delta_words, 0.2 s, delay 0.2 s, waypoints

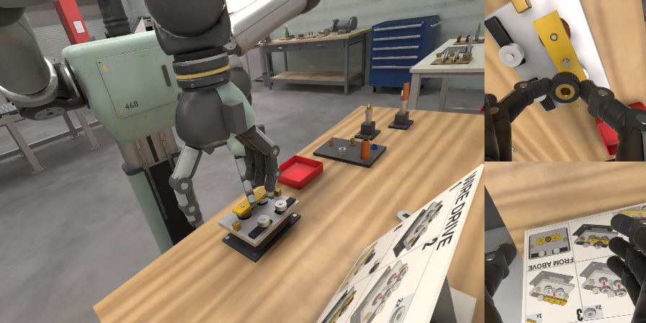R -50 200 298, 0 100 0, 81 0 59, 90, tips 0 -58 145, 23 50 146, 0 50 146, -23 50 146. L -40 346 556, 0 100 0, -29 0 96, 22, tips 0 21 144, 23 -86 142, 0 -19 146, -23 -78 145. Base. Camera 497, -8 46 88, 99 17 0

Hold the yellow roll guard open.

R left 6 down 6 away 16 ccw 8 close 30t500514500i500482500m500482500r500482500 L right 40 up 6 away 12 cw 11 close 13t500471485i500499499m500544472r500499500 B500500500
